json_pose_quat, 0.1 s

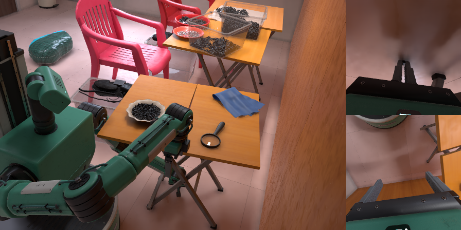R 529 87 670, 0 0 -100, 0 100 0, 110. L 427 546 16, -7 41 -91, -98 -19 -1, 7. Camera 761 -674 1453, -26 77 -58, 93 36 6
{"right": {"position": [0.529, 0.087, 0.670], "rotation": [0.001, -0.001, -1.000, 0.001], "gripper": 0.110}, "left": {"position": [0.427, 0.546, 0.016], "rotation": [0.138, -0.755, 0.620, 0.163], "gripper": 0.007}}

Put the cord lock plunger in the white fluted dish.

{"right": {"position": [0.529, 0.087, 0.669], "rotation": [0.000, -0.001, -1.000, 0.000]}, "left": {"position": [0.427, 0.546, 0.021], "gripper": 0.000}}
